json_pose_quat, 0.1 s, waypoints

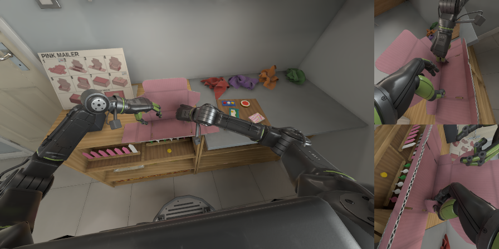R 529 -66 42, 58 -23 -78, 37 93 1, 0, tips 14 43 121, 21 56 124, 3 53 122, -10 43 56, -22 42 51. L 482 96 113, 14 -17 -98, -40 89 -21, 50, tips 15 -16 124, 24 -84 126, 6 -79 125, -10 -40 66, -21 -39 59. Base. Head -8 52. Camera 94 -10 541, 61 -9 -79, -14 -99 0
{"right": {"position": [0.529, -0.066, 0.042], "rotation": [0.326, 0.181, 0.926, -0.058], "gripper": 0.000, "thumb": [0.014, 0.043, 0.121], "index": [0.021, 0.056, 0.124], "middle": [0.003, 0.053, 0.122], "ring": [-0.010, 0.043, 0.056], "little": [-0.022, 0.042, 0.051]}, "left": {"position": [0.482, 0.096, 0.113], "rotation": [0.051, -0.211, 0.971, -0.099], "gripper": 0.050, "thumb": [0.015, -0.016, 0.124], "index": [0.024, -0.084, 0.126], "middle": [0.006, -0.079, 0.125], "ring": [-0.010, -0.040, 0.066], "little": [-0.021, -0.039, 0.059]}, "base": [0.000, 0.000, 0.000], "head": [-0.141, 0.906]}

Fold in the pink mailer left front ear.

{"right": {"position": [0.529, -0.067, 0.033], "rotation": [0.318, 0.178, 0.929, -0.062], "thumb": [0.021, 0.076, 0.102], "index": [0.020, 0.040, 0.116], "middle": [0.005, 0.039, 0.114], "ring": [-0.010, 0.044, 0.055], "little": [-0.021, 0.041, 0.051]}, "left": {"position": [0.476, 0.110, 0.113], "rotation": [0.043, -0.273, 0.950, -0.147], "gripper": 0.049, "thumb": [0.015, -0.015, 0.125], "index": [0.024, -0.080, 0.126], "middle": [0.006, -0.078, 0.125], "little": [-0.021, -0.038, 0.059]}, "base": [0.000, 0.001, 0.000], "head": [-0.140, 0.902]}
